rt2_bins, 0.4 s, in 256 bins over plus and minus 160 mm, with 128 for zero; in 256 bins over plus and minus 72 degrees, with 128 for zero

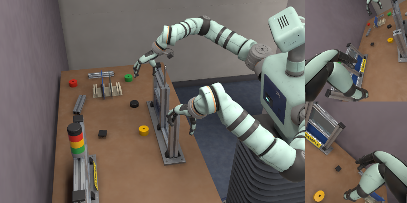R 590 -245 363, 2 2 -100, 99 -11 2, 64, tips 5 4 104, 18 86 105, 4 75 105. L 541 206 429, -3 -9 -100, -69 72 -5, 63, tips 5 -4 104, 18 -84 106, 3 -75 106. Base. Camera 790 1038 1142, -14 -80 -58, -98 18 0

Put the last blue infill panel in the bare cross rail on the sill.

0 129 126 127 128 128 128 52 128 128 128 128 128 128 128 128 128 130 125 128 128 128 128 57 128 128 128 128 128 128 128 128 128 158 76 128
